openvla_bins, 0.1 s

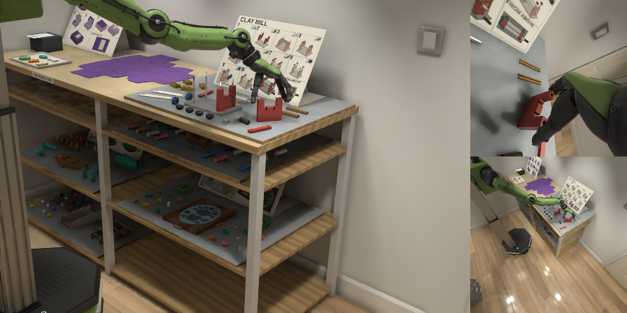R 117 -191 1956, 6 100 7, 96 -7 26, 96, tips 16 -11 123, 21 105 125, 4 105 125, -12 105 122. Base. Camera 652, 3 -92 -38

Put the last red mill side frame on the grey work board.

128 127 127 128 128 128 255 128 128 128 128 128 128 128 128 128 128 128 128 128 128 128
